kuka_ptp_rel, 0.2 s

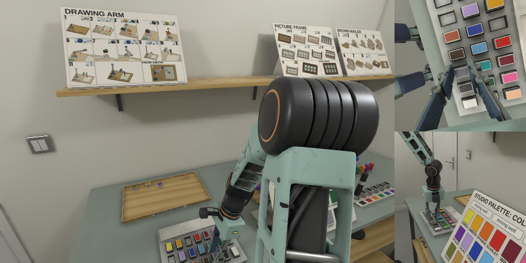R joints 36 18 14 131 13 38 -124, 355 -80 51, 1 23 -97, 100 0 1, 29. Torso joints 343. Base. Camera 8 105 666, 87 -30 -39, -33 -95 0

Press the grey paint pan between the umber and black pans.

PTP_REL {A1 0.00, A2 0.34, A3 -0.01, A4 0.03, A5 -0.01, A6 -0.36, A7 -0.06}
GRIP(19.3)
